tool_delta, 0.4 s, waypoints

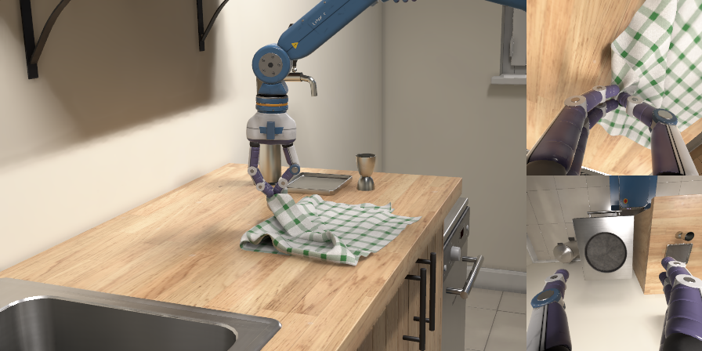R 375 6 1960, 0 100 0, -41 0 -91, 126, tips 0 -75 146, 12 74 147, -12 74 147. L 1 348 1341, -5 100 0, 100 5 -5, 0, tips 0 14 144, 12 -1 145, -12 -1 146. Camera 1340, -1 23 97, 100 4 0

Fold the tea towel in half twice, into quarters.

R500500500 L497489527502500495501t500479489i500515492m500516490
